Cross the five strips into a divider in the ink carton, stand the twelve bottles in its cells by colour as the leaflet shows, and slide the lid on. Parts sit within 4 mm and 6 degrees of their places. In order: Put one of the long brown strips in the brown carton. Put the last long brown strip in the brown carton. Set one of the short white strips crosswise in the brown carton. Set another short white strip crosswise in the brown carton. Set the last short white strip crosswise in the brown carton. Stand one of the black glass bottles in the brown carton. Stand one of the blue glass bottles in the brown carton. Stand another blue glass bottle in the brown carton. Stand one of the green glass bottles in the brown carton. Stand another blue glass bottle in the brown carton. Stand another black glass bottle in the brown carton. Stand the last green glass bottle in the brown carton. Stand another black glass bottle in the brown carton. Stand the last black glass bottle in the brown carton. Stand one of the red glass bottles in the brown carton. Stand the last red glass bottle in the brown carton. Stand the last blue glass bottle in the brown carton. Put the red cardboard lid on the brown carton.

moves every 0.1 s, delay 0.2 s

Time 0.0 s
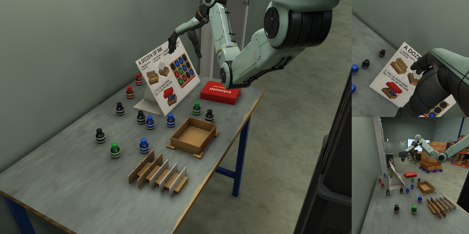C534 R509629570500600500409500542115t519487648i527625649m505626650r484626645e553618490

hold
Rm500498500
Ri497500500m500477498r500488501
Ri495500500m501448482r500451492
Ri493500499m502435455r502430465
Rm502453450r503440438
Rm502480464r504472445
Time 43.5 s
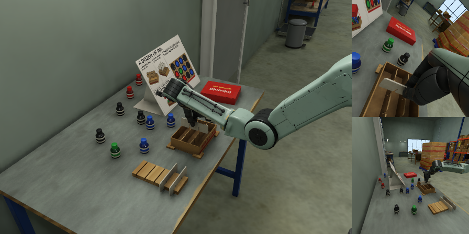C534 R518683511505600505566493575000t520545649i523561650m508554576r486552568e565631428

hold
hold
R500504501499500500500
R500510501499499500500
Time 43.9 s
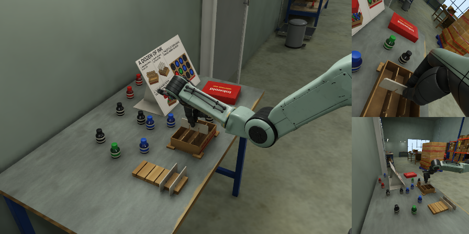C534 R518684511503600501566497575000t520545649i523561650m508554576r486552568e565631429

R500512501
R500514500
R500515500
R500516500
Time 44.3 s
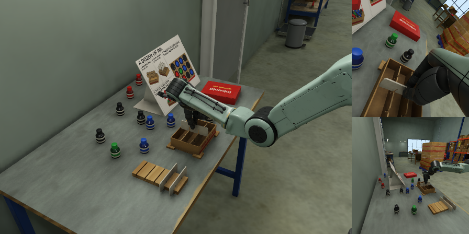C534 R518687511503600500565498576000t520545649i523561650m508554576r486552568e565631429

R500516500
R500515500t504519493i501491496
R500509500
hold
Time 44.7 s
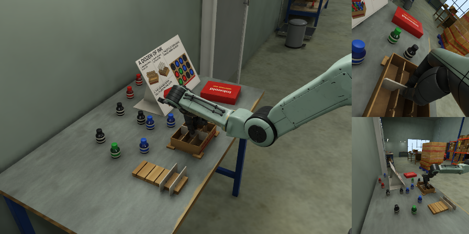C534 R518695512503600500565498576000t520545649i523561650m508554576r486552568e565631429

hold
R501501500t503514496i501493498
Rt501505499i500498500
Rt500499500i500501500
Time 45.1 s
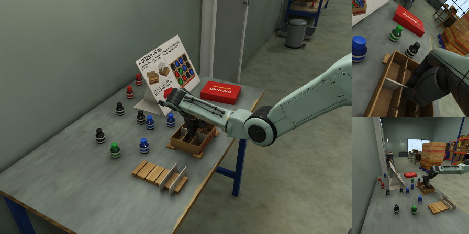C534 R518697512503600501565498576000t520545649i523561650m508554576r486552568e565631429

hold
Rt500499499i500501500
R500501500
Rt501499500i499506502
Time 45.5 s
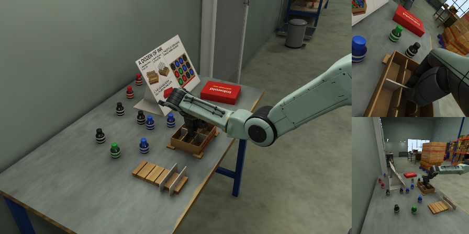C534 R518697512503600501565498576000t519542649i523561650m508554576r486552568e565631429

Rt501496500i498512502m500499504r500498503
Rt500492500i497519501m500498508r500497507
Ri498518501m500498509r500497508
Rt500497500i499510500m500499508r500498507
